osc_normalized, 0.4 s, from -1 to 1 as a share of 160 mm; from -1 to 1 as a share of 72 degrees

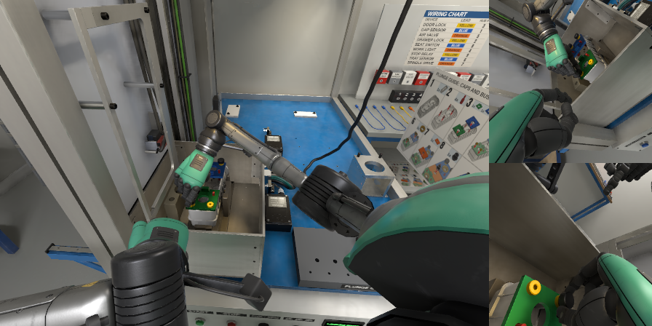R 523 -195 979, 19 26 -95, -62 78 9, 8, tips 16 31 124, 16 62 125, 6 45 63, -10 42 56, -22 42 51. L 319 -63 1073, 26 25 -93, -83 55 -9, 0, tips 33 -78 95, 29 -110 121, 5 -40 64, -10 -37 59, -22 -38 54. Base. Head -36 36. Camera 83 -51 1437, 65 -47 -60, -58 -81 2

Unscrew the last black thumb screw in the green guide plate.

[0.001, -0.002, 0.005, 0.006, -0.004, 0.091, 1.00, 0.000, 0.000, 0.000, 0.000, 0.000, 0.000, 0.000, 0.000, 0.000, 0.000, 0.000, 0.000, 0.000, 0.000, 0.000, 0.000, 0.000, 0.000, 0.000, 0.000, 0.000, 1.00, 0.000, 0.000, 0.000, 0.000, 0.000, 0.000, 0.000, 0.000, 0.000, 0.000, 0.000, 0.000, 0.000, 0.000, 0.000, 0.000, 0.000, 0.000, 0.000, 0.000]
